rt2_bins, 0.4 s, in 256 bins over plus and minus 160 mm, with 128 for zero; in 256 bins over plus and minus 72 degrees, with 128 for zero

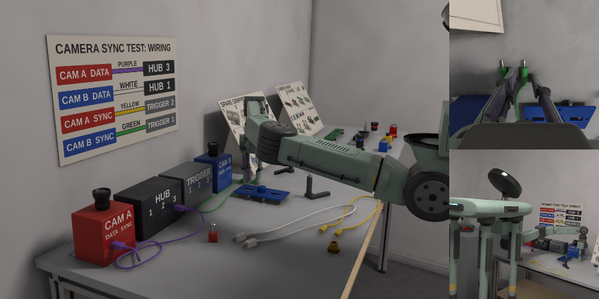R 770 -334 885, 0 1 -100, -100 4 0, 28. Base. Camera 251 922 1330, 43 -87 -25, -89 -45 0

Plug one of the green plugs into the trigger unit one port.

0 128 128 125 128 128 128 195 128 128 128
